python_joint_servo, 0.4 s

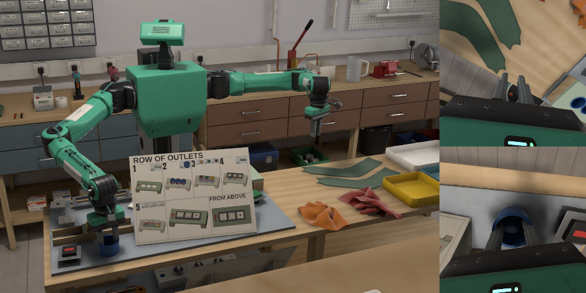R joints 79 45 -83 63 83 -85 7, 722 -429 43, 0 0 -100, 19 -98 0, 37. L joints 92 78 -80 102 -87 101 -138, 516 501 212, 0 -1 -100, 30 -95 1, 20. Torso joints 599. Base. Camera 2071 -631 942, -84 37 -39, 41 91 0
right.servo_j([1.377, 0.791, -1.450, 1.099, 1.453, -1.492, 0.118])
right.gripper.move(0.037)
left.servo_j([1.602, 1.355, -1.388, 1.786, -1.516, 1.768, -2.403])
left.gripper.move(0.020)
torso.move(0.599)
base.move(0.000, 0.000, 0.000)

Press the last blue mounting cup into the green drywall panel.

right.servo_j([1.427, 0.878, -1.417, 1.266, 1.466, -1.582, 0.194])
right.gripper.move(0.041)
left.servo_j([1.603, 1.357, -1.388, 1.788, -1.516, 1.768, -2.402])
